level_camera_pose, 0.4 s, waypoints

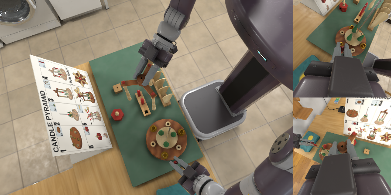R -41 616 296, -51 58 -63, -77 2 64, 30. L 78 796 32, -56 63 54, 70 0 72, 13. Camera 932, -4 94 35, 100 4 0
R490654324449558437423502564030 L520699258444563554570500572013

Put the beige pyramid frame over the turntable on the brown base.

R503652303465558427411503545000 L520699258444563554570500572000
